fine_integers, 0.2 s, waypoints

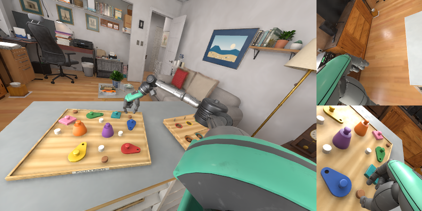R 559 -452 55, 0 1 -100, 60 80 1, 15, tips 15 26 124, 15 68 126, 6 44 74, -10 40 66, -21 39 59. L 447 220 385, 0 0 -100, -100 0 0, 96, tips 15 12 123, 21 -106 124, 4 -106 125, -13 -107 122, -28 -104 102. Base. Head -55 20. Camera 178 -77 415, 43 -77 -47, -79 -57 21
55901,-45192,5481,10008,29772,113,1529,1471,2554,12444,1515,6815,12577,644,4352,7444,-984,4016,6616,-2146,3929,5947,44749,21990,38528,22214,-22196,-23,9600,1506,1202,12308,2109,-10567,12423,400,-10621,12530,-1253,-10690,12154,-2813,-10437,10222,0,0,0,-9640,3542

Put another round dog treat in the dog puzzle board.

55957,-45231,4895,10014,29731,115,1637,1484,2536,12446,1506,6783,12574,633,4287,7389,-994,4067,6558,-2085,3897,5888,44722,21976,38573,22220,-22214,-25,9600,1506,1202,12308,2109,-10567,12423,400,-10621,12530,-1253,-10690,12154,-2813,-10437,10222,39,47,2,-9635,3541
